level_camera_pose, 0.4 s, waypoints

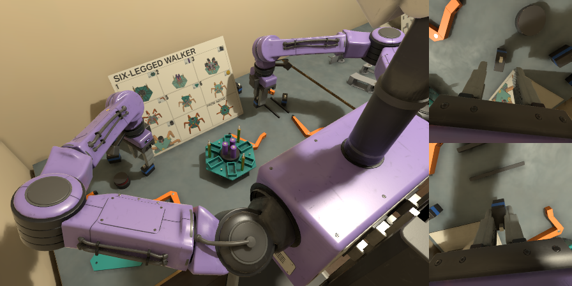R 157 665 770, 0 100 0, 47 0 -88, 19. L -235 664 505, 0 100 -1, -82 1 58, 46. Base. Camera 745, -1 77 64, 100 2 0
R539666442500600500547500412019 L441666376500600499418501558046 B500500500

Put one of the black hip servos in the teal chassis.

R534640429501600500567499426009
